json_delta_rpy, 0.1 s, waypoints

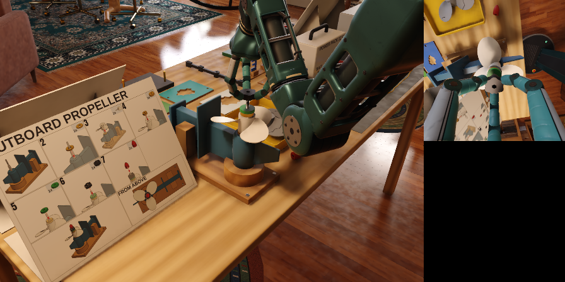R 518 -35 262, 1 0 -100, -94 35 -1, 29, tips 0 -23 151, 20 11 151, -20 11 152. Base. Camera -204 387 674, 76 -35 -55, -41 -91 0

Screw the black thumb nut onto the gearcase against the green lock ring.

{"arm": {"position": {"x": -0.7, "y": 0.2, "z": -5.8}, "rotation": {"roll": -0.5, "pitch": 0.2, "yaw": 0.0}, "grip": 0.10, "thumb": {"thumb_x": 0.0, "thumb_y": 9.8, "thumb_z": -4.6}, "index": {"index_x": -12.0, "index_y": -9.0, "index_z": -6.0}, "middle": {"middle_x": 14.0, "middle_y": -8.4, "middle_z": -7.2}}, "base": {"forward": -0.1, "left": 0.0, "turn_left": 0.0}}
